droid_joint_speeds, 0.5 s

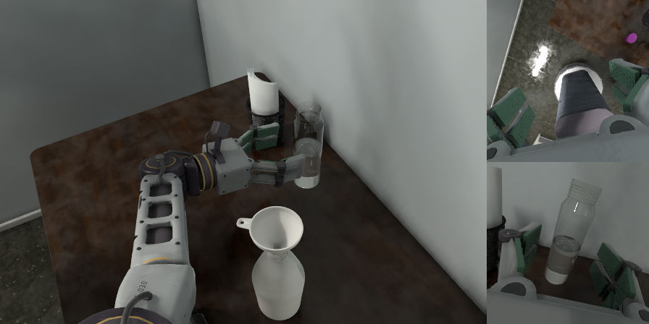R joints 63 61 -87 89 -9 -73 -71, 717 -553 110, 70 -70 -18, -71 -71 0, 83. L joints 127 15 -91 76 -57 106 -114, 507 -18 491, 0 0 -100, 0 -100 0, 112. Torso joints 201. Camera 145 -721 711, 63 28 -72, 33 -94 -8

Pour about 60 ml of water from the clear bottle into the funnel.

[0.01, -0.10, 0.02, -0.30, 0.00, 0.20, 0.00, 0.33, 0.00, 0.00, 0.00, 0.00, 0.00, 0.00, 0.00, 0.00, 0.000]
